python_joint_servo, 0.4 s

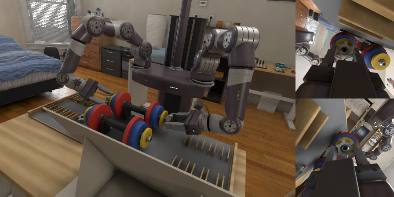R joints 25 51 21 83 -136 -88 -119, 389 -166 82, -29 90 -33, -76 0 65, 52. L joints 28 45 25 94 -125 -79 -155, 386 158 80, -6 -94 -34, 98 0 -19, 52. Torso joints 632. Base. Camera 979 330 455, -81 -39 -43, -47 88 9
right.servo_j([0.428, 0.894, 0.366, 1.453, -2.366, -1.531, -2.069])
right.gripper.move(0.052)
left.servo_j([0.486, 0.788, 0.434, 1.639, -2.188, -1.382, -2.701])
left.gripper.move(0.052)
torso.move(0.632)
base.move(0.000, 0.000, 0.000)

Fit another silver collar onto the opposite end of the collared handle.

right.servo_j([0.425, 0.950, 0.341, 1.407, -2.386, -1.598, -1.941])
right.gripper.move(0.042)
left.servo_j([0.507, 0.758, 0.462, 1.657, -2.162, -1.360, -2.852])
left.gripper.move(0.042)
